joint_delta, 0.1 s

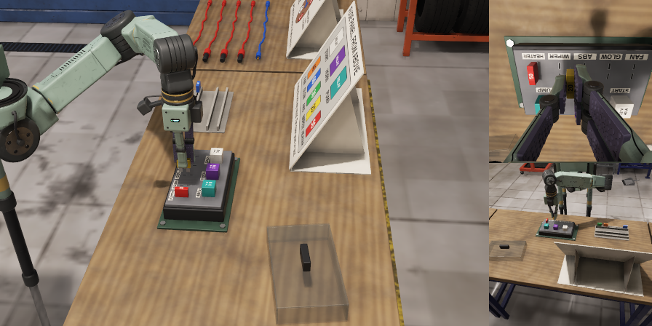R joints -45 111 68 107 63 103 116, 635 -104 988, 0 0 -100, 10 99 0, 8. Torso joints 579. Base. Camera 771 -1219 1757, 0 82 -58, 100 -1 -2

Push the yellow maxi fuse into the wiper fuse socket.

R517500509500504490487492
